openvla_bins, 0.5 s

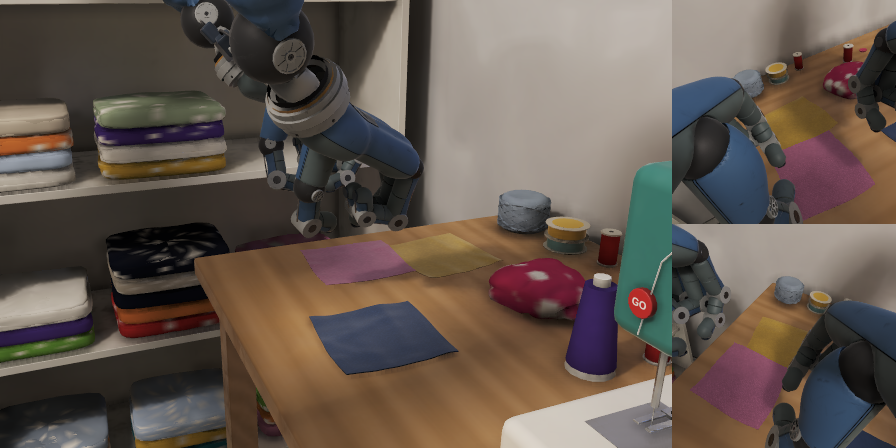R 9 6 911, -16 79 59, 89 -15 44, 8, tips 30 51 175, 32 99 177, 10 70 118, -19 65 104. L -30 -49 1060, 8 100 0, -98 8 -19, 8, tips 30 -50 175, 32 -98 177, 11 -70 117, -19 -65 105. Camera 1157, 0 -94 -33

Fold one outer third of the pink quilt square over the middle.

122 145 152 128 127 129 16 128 129 129 128 129 129 128 127 128 128 128 128 123 155 126 128 127 129 17 127 131 130 128 124 130 128 128 133 128 128 132
